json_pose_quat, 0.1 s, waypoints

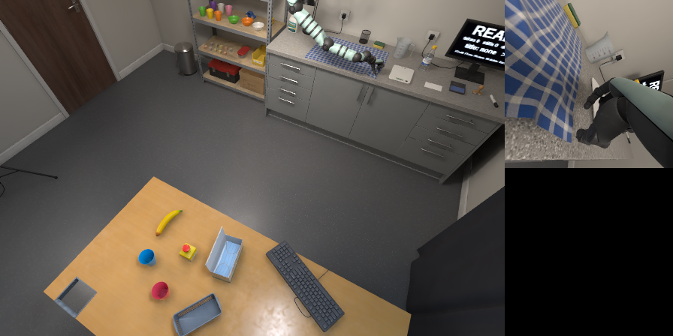R 736 144 105, 49 1 -87, 30 94 18, 24, tips 15 19 125, 23 73 125, 5 44 74, -11 40 66, -27 38 59. Base. Camera 819 -2090 1442, -30 52 -80, 87 50 0
{"arm": {"position": [0.736, 0.144, 0.105], "rotation": [0.246, 0.172, 0.953, 0.050], "gripper": 0.024, "thumb": [0.015, 0.019, 0.125], "index": [0.023, 0.073, 0.125], "middle": [0.005, 0.044, 0.074], "ring": [-0.011, 0.040, 0.066], "little": [-0.027, 0.038, 0.059]}, "base": [0.000, 0.000, 0.000]}

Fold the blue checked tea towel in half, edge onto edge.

{"arm": {"position": [0.729, 0.147, 0.106], "rotation": [0.266, 0.108, 0.957, 0.047], "gripper": 0.025, "index": [0.023, 0.074, 0.125], "ring": [-0.011, 0.040, 0.065]}}
